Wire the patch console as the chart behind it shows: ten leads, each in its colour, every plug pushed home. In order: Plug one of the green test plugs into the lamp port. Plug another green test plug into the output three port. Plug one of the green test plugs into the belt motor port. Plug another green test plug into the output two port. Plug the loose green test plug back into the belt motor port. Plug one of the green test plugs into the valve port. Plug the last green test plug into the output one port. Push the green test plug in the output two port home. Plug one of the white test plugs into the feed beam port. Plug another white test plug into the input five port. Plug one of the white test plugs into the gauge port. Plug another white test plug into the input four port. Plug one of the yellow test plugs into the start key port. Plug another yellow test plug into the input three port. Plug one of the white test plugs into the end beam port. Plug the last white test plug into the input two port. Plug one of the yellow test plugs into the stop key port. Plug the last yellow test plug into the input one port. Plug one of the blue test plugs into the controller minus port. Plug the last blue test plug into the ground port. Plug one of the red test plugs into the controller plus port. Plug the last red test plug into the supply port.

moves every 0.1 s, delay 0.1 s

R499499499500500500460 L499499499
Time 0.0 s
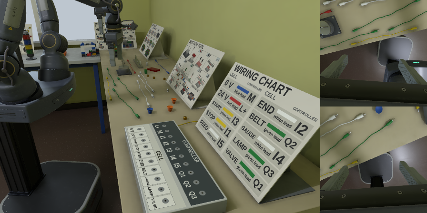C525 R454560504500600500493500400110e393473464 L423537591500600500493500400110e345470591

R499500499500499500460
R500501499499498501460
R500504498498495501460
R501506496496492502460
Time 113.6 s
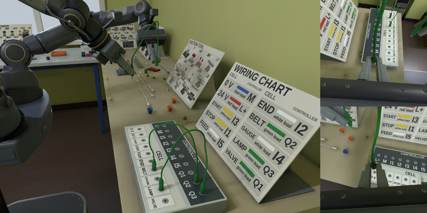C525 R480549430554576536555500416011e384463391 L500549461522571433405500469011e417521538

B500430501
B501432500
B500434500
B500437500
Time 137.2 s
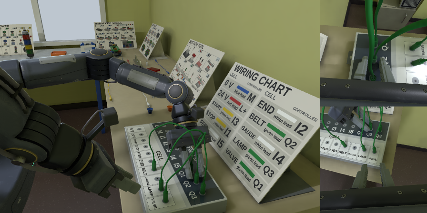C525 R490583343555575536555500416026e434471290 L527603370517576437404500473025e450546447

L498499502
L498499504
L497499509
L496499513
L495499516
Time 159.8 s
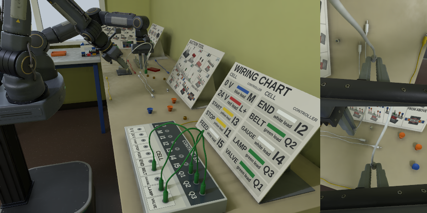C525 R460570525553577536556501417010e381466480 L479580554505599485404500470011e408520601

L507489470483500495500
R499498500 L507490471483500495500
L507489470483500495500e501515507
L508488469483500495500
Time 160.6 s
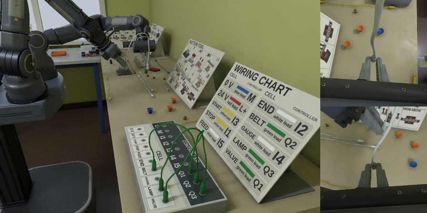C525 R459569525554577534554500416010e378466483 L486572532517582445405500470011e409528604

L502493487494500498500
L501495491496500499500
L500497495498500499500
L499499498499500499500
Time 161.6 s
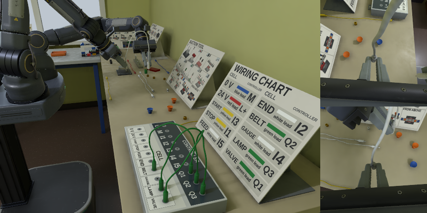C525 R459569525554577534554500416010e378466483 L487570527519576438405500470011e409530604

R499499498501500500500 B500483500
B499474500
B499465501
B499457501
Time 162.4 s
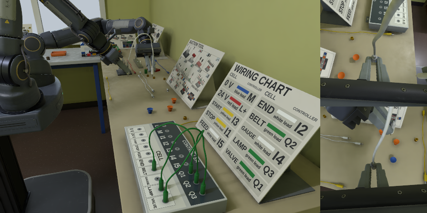C525 R467569497554577535554500416010e387466450 L494570500519576438405500470011e417530573

B498431500
B499427500
B498425501
B498426501
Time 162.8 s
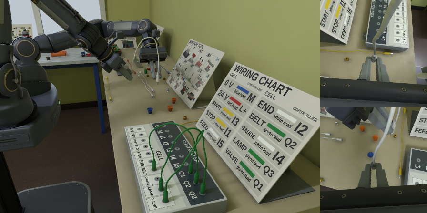C525 R474569469554577535554500416010e395466422 L501570471520576439405500470011e424530545

B498426501
B499427501
B499430501
B498433500
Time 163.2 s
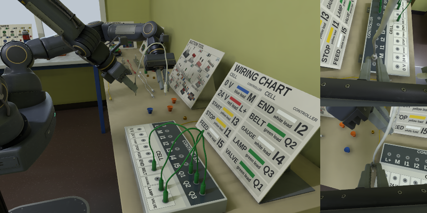C525 R481569440554577535554500416010e402466393 L509570442520576439405500469011e432530516

B498438500
B499443501
B499450501
B499458500
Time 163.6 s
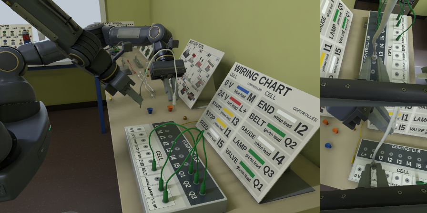C525 R488569415554577535554501416010e408466369 L515570418520577439405500469011e437530492

B499465500
B499472500
B499481500
B500490500
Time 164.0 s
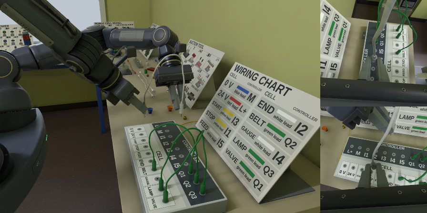C525 R491569403554577535554501416010e411466359 L518570406520577439405500469011e440530482

hold
hold
hold
hold
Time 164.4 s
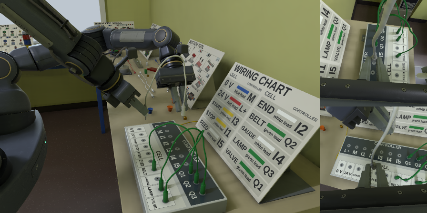C525 R492569401554577535554500416010e412466357 L519570403520576439405500469011e441530480

hold
hold
hold
hold
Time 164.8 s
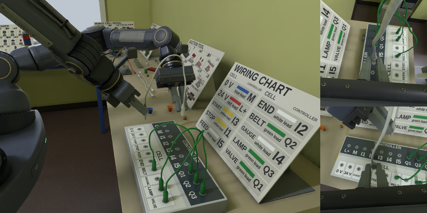C525 R492569401554577535554500416010e412466357 L519570403520576439405500469011e441530480

hold
R499502499 L499501498
R499506499 L500504495
R499513499 L500510491
R499518498 L501515489
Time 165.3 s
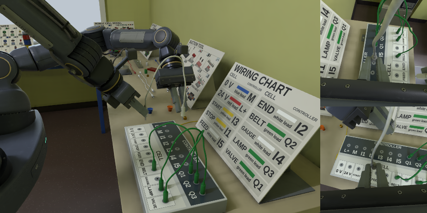C525 R492570401554577535554500416010e414466355 L519571403520576439405500469011e441531480

R500521498 L501520487
R499523499 L501523485
R500525500 L501524482
R501525500 L501523481
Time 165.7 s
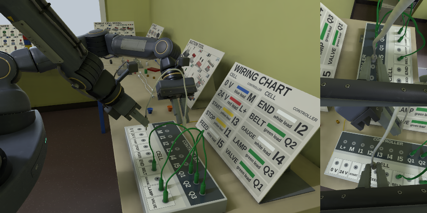C525 R492580400554577535554500416010e435471343 L520580397520576439405500469011e444535476

R501523500 L501521482
R500520500 L501520486
R499517500 L501518490
R499513500 L500515494e504513495
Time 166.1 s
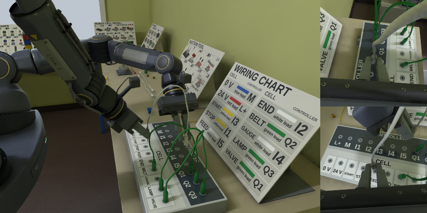C525 R493590400554577535554500416010e446477344 L521589390520576439405500469011e447540472

R500511500 L499512497
R500510500 L498512499
R500509499 L499510499
R499507499 L499509499
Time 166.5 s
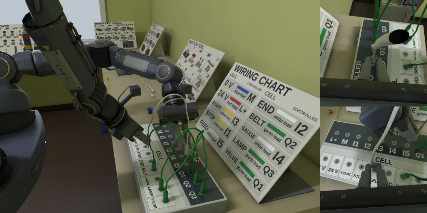C525 R493595400554577535554500416010e450481345 L521595389520576439405500469011e447543472

R499505499 L499506500
R499503499 L499504501
hold
hold
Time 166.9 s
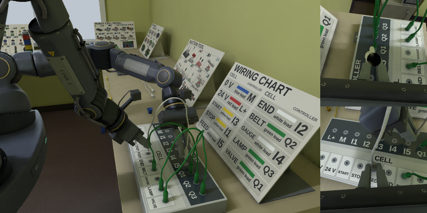C525 R493597400554577535554500416010e452482345 L521597389520576439405500469011e447544472

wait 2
R499500500 L499500500
R498501500 L499501500
R498501500 L500501500
R499502500 L500501500
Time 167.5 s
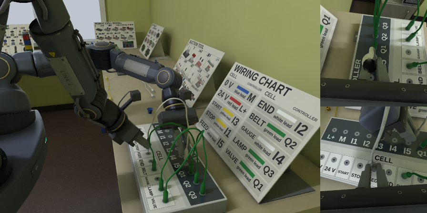C525 R493597400554577535554500416010e452482345 L521598389520576439405500469011e447544472

R499502500 L500501500500501500500
R499502500 L499502500
R498502500 L499502500
R499503500 L499503500
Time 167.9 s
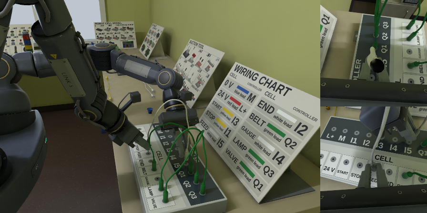C525 R493598400554577535554500416010e453483345 L521599389519576439405500470011e448545471

R499504500 L500503500
R499503500 L499503500
R499503500 L499503500
R499503500
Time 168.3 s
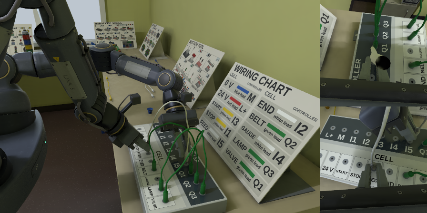C525 R493599400554576535554500416010e454484345 L521600389519576438405500470011e448546471

L499502500
hold
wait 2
R499501501 L499502500
R498502501 L500503500
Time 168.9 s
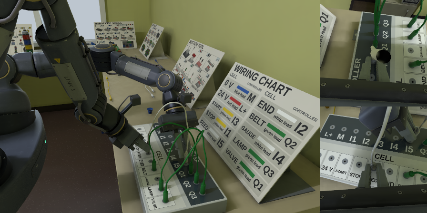C525 R493600400554576535554500416010e455485346 L521601389519576438405500470011e448546471

R498503501 L500505499
R498504501 L500505499
R498505501 L500506499
R498506501 L499508499
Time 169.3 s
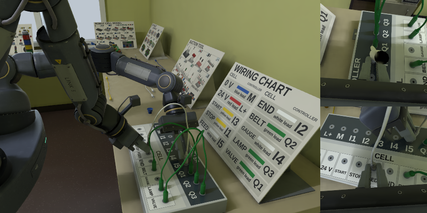C525 R493601400555576535554500416010e456486346 L521602389519576438405500470011e448547471

R499508501 L499509500
R499509501 L499510500
R499507501 L499508500
R499507501 L499509500
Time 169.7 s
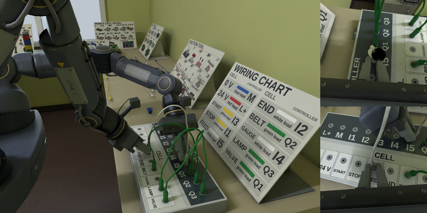C525 R493602400555576535554500416010e457487346 L521603389520576438405500470011e447548471

hold
hold
R499506501
R498505500 L499508500
R498503500 L499506500
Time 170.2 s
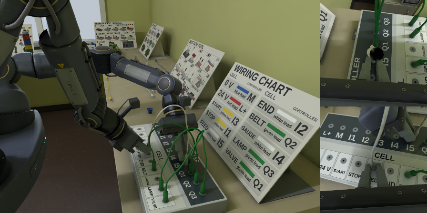C525 R493602400555575535554500416010e457487346 L521603389520575437405500470011e447548471

R498501500 L500504500
R498500500 L499502500
R498499500 L499501500
R498498500 L500500500
